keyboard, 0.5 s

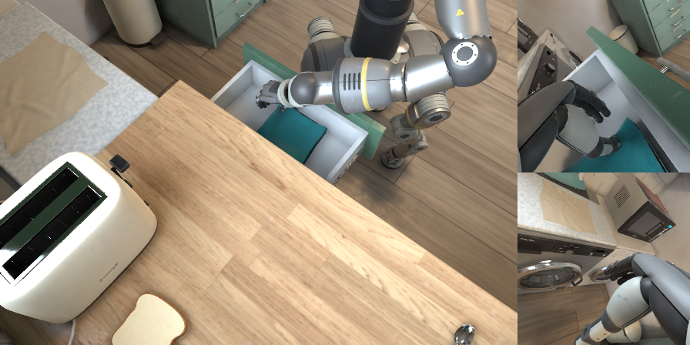R -158 581 932, -1 100 0, -100 -1 -9, 81, tips 13 -10 103, 18 89 104, 3 89 105, -11 90 102, -24 88 86. L 15 890 629, 1 100 8, 77 4 -63, 29, tips 12 -18 104, 18 -60 105, 3 -61 106, -11 -61 102, -23 -63 92. Camera 1696, -3 90 43, 100 4 0

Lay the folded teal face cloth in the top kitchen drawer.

L> d7 r25 s13 i2 j2 z9 thumb 0 6 0 index 0 -6 0 middle 0 -6 0 ring 0 -6 0 little 1 -6 0
